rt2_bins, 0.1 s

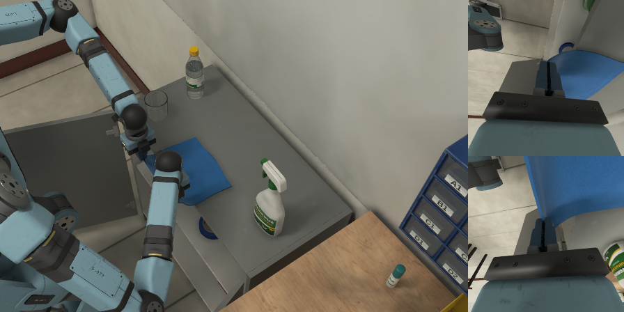R 472 -234 871, 0 0 -100, 100 0 0, 3. L 475 -34 871, 1 0 -100, 100 0 1, 3. Camera 109 -990 2178, 37 48 -80, 82 -57 4

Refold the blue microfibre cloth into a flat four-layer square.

0 134 128 132 128 128 124 255 134 128 132 128 129 124 243
